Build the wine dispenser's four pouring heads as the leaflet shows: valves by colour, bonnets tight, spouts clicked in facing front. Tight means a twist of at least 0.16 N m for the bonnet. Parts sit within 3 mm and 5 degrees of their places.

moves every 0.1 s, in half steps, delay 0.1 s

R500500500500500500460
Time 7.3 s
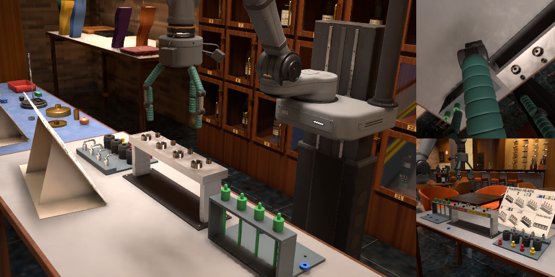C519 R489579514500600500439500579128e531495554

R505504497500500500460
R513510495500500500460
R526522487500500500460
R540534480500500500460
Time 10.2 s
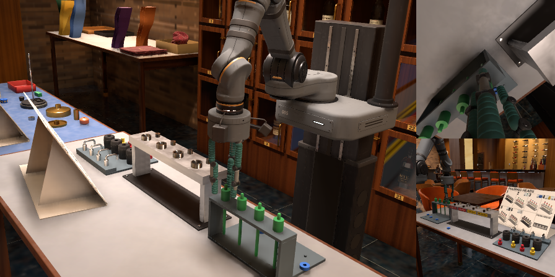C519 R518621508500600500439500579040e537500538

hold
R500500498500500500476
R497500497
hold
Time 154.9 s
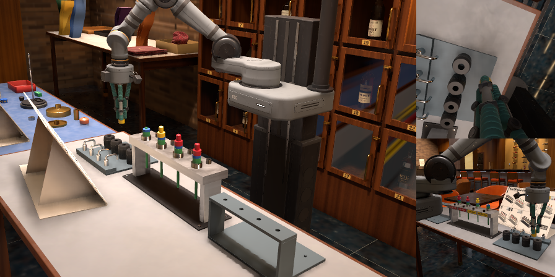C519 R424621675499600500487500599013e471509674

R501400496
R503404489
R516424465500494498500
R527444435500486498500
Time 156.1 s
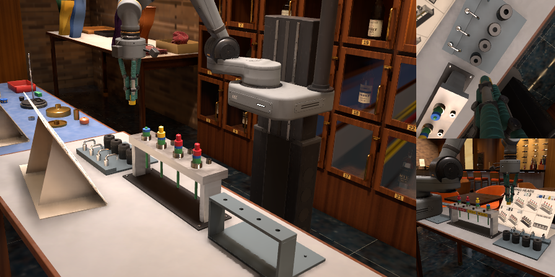C519 R443596631500600500459500591013e490493651

R540496403500482500500e513502460
R539498410498484499500
R539500410498484499500
R536502413500484500500
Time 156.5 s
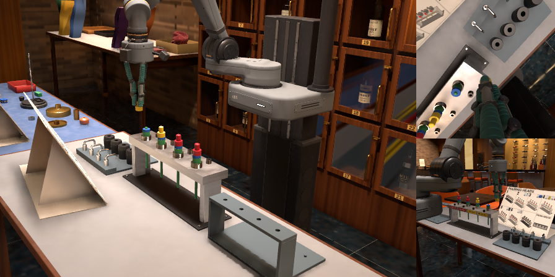C519 R451595613500600500449500586013e492493644

R531500426500484500500
R523498443498488499500
R515502461498492499500
R509510477
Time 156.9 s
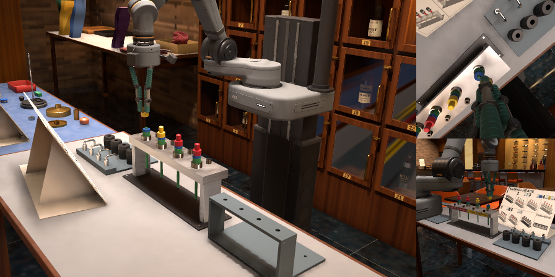C519 R457595598500600500440500580013e494493635

R505518486
R502524493
R501524498
R500520500
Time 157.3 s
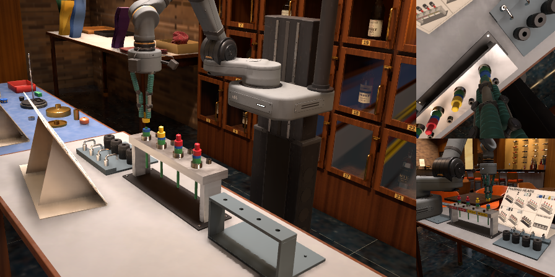C519 R458600595500600500439500579013e492495632

R500512500
R500504500
hold
hold
R499502502
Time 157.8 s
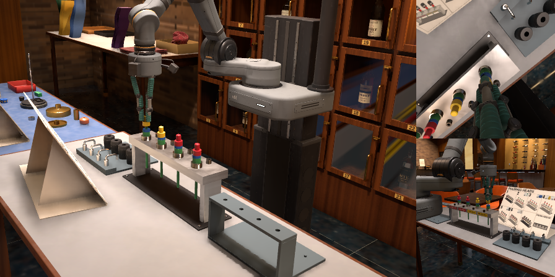C519 R458602595500600500439500580013e492495631

R499504502
R499506502
R500506502
R500506502
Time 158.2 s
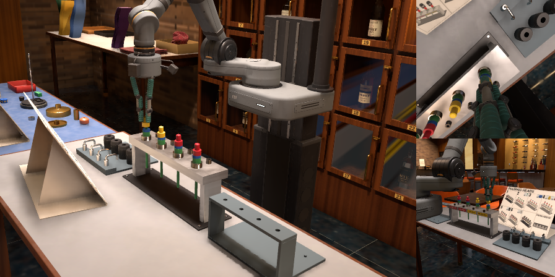C519 R458603595500600500439500580013e491496631

R500506500
R500506500
R502508500
R502508500
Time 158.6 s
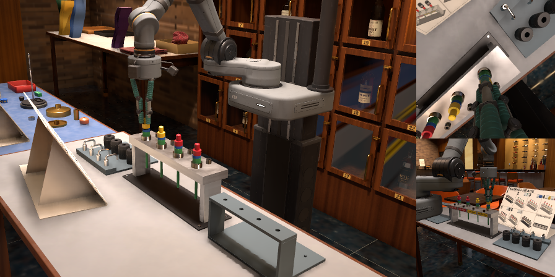C519 R458605596500600500439500580013e491496630

R500506500
hold
hold
R500500500500498500539
hold
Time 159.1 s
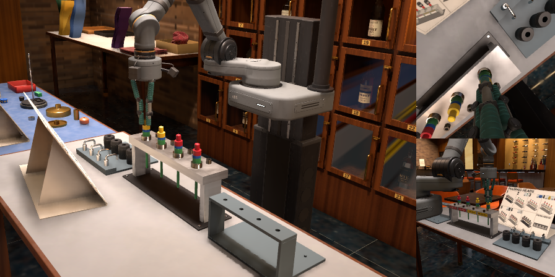C519 R458605596500600500439500579013e491496630

R500498500
hold
hold
hold
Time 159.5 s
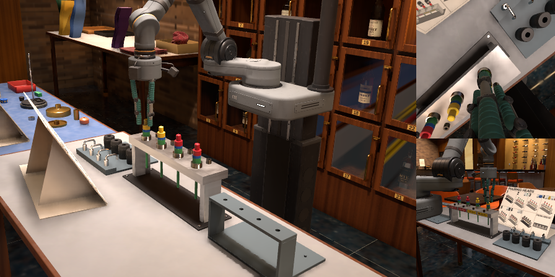C519 R458605596500600500439500579033e491496630

hold
hold
R500488502
R499476502
